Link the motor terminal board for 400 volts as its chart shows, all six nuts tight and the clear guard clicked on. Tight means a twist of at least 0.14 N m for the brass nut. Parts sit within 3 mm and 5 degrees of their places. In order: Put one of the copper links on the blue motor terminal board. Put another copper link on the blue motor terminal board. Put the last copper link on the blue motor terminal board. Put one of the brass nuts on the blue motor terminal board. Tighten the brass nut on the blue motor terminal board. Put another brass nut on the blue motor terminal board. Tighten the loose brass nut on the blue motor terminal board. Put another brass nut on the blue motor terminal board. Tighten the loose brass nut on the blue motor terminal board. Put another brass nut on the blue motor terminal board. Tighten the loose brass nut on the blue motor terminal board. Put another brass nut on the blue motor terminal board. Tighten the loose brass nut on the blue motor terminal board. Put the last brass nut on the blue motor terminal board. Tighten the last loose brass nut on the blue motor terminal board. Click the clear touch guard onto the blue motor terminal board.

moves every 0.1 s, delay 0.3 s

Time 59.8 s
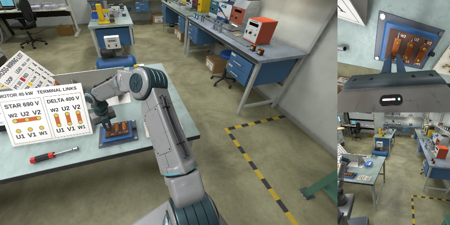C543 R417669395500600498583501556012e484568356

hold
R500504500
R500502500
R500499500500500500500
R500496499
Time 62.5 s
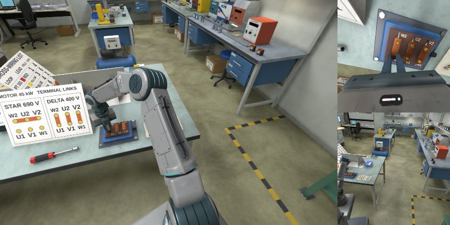C543 R417670395500600498585501553012e482568355

R501500500500559500500
R501500500500559500500
R502500500500559500500
R502500500500559500500
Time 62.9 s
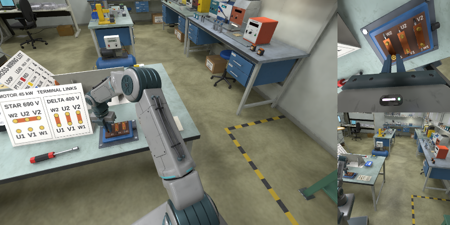C543 R417670395500600499598500482012e478566351

R503501499499559499500
R503501499499559499500
R503501499499559499500
R504501498499559499500
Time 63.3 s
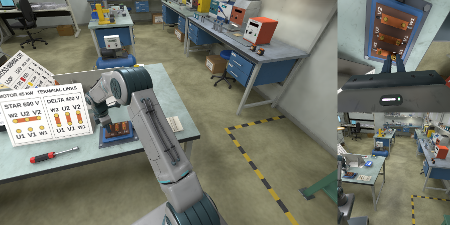C543 R417671395499600500549500413012e473563346

R504501497499559500500
R504501497499559500500
R503501496498559499500
R503501496498558499500
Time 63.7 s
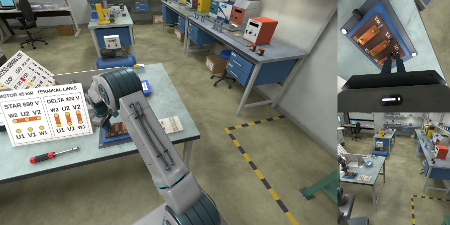C543 R417671396500600500464500407012e467563341

R503501496498558500500
R503501496498559500500
R502501495498559500500
R502501495499559500500
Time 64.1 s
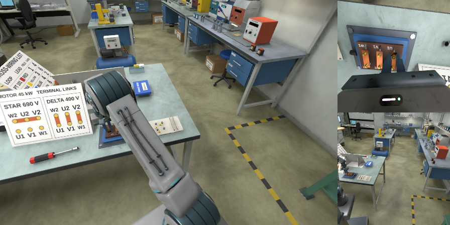C543 R417671396500600501405500467012e460563336

R501501495499558500500
R501501496498558500500
R500501496498559500500
R500501496499557500500
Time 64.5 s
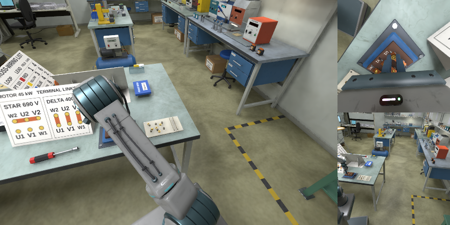C543 R417671396500600501415500552012e454564331

R499501497499546500500
R499501497499532500500
R499501497499517500500
R499501498499506500500
